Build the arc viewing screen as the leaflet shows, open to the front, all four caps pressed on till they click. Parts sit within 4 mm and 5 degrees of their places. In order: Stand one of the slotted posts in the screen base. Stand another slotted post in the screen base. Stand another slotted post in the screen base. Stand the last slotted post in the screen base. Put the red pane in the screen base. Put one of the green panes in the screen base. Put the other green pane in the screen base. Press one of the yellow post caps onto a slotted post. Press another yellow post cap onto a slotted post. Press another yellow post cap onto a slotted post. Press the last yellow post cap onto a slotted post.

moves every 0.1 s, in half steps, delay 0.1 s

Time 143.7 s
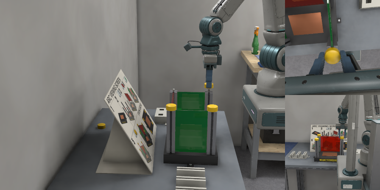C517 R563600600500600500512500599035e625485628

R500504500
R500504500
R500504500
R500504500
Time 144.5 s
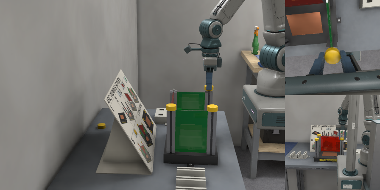C517 R563603600500600500512500599035e623485627

R500506500
R500500500
hold
hold
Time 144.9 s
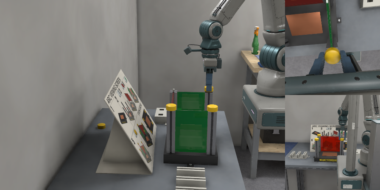C517 R563603600500600500512500599035e623486627

hold
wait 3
R498500501
hold
R499502503
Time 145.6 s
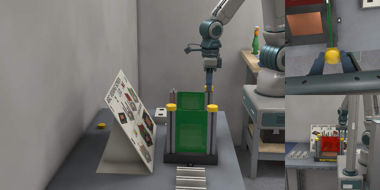C517 R563603600500600500512500599035e623486627

hold
R500504500
R500506500
R501506502
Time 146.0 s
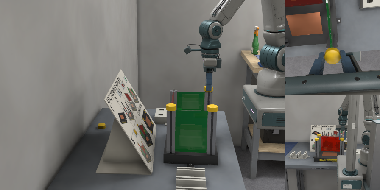C517 R563604600500600500512500599035e622486627

R503506501
R503506501
R500506500
R498508501
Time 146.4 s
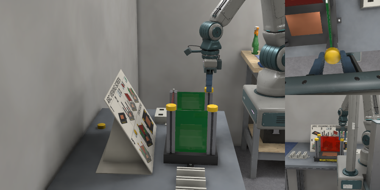C517 R563605600500600499512501599035e622486627

R500510500
hold
R498512501
hold
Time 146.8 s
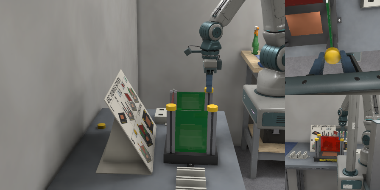C517 R563605600500600499512501599035e622486626

hold
R500508500
R500504500
R501498502
R501494502
hold
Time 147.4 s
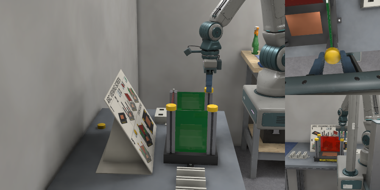C517 R563605600500600500512500599035e622486627

hold
hold
R500502500
R500506500500500500523
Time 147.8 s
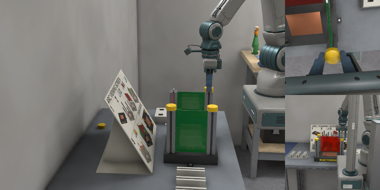C517 R563604600500600499512501599035e622486627

hold
hold
hold
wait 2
R498488501
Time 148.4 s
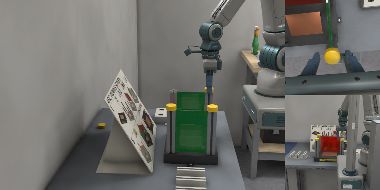C517 R563605600500600499512501599058e622486626

R499472503
R499458506
R496454508
R486464514501496502500
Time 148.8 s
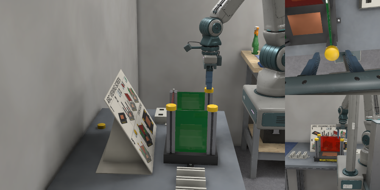C517 R563599600500600499512501599058e625485628

R477480523501492504500
R465496535499490506500
R458508542499488506500
R456512546500488507500
